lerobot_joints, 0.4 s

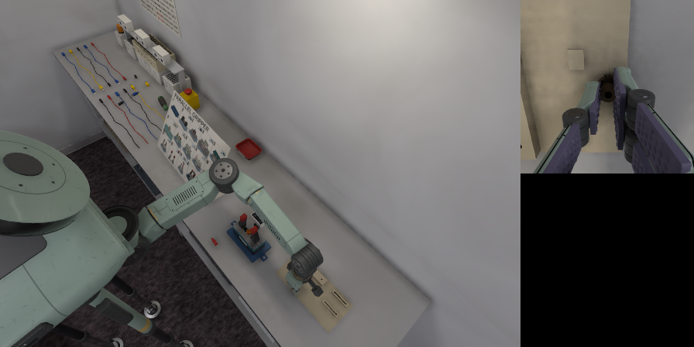R joints 7 103 95 94 77 84 -3, 543 -439 31, 0 0 -100, -99 11 0, 11. Torso joints 610. Base. Camera 215 -531 1094, 45 39 -81, 68 -73 3
{"j1.pos": 7.3, "j2.pos": 102.9, "j3.pos": 95.0, "j4.pos": 93.6, "j5.pos": 77.2, "j6.pos": 84.2, "j7.pos": -3.3, "grip.pos": 9, "t1.pos": 609.7, "forward.pos": 0.0, "left.pos": 0.0, "turn_left.pos": 0.0}

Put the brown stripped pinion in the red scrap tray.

{"j1.pos": 7.3, "j2.pos": 103.3, "j3.pos": 94.6, "j4.pos": 93.4, "j5.pos": 76.8, "j6.pos": 84.7, "j7.pos": -3.2, "grip.pos": 0, "t1.pos": 609.8, "forward.pos": 0.0, "left.pos": 0.2, "turn_left.pos": 0.0}
